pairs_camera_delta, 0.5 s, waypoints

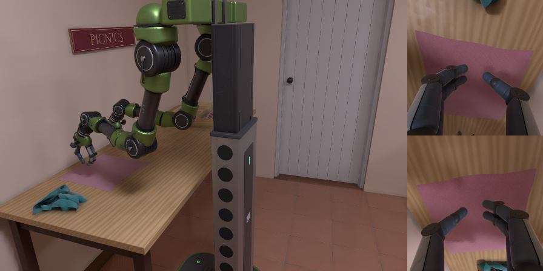R -490 53 1723, 3 94 34, 90 13 -43, 27, tips 0 -23 146, 12 21 147, -12 21 147. L -581 128 1520, 3 94 34, -94 -9 34, 27, tips 0 22 145, 12 -21 147, -12 -21 147. Base. Camera 726, -3 -94 -34

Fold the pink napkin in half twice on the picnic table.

R: position x=+6 y=+83 z=+29 rotation rx=+0.2 ry=-0.7 rz=-0.7 grip=+1 thumb thumb_x=+0 thumb_y=+0 thumb_z=+0 index index_x=+0 index_y=+0 index_z=+0 middle middle_x=+0 middle_y=+1 middle_z=+0 | L: position x=+1 y=+86 z=+31 rotation rx=+0.4 ry=+1.0 rz=+0.2 grip=-1 thumb thumb_x=+0 thumb_y=+0 thumb_z=+1 index index_x=+0 index_y=+0 index_z=+0 middle middle_x=+0 middle_y=+0 middle_z=+0 | base forward=+0 left=+0 turn_left=+0.0
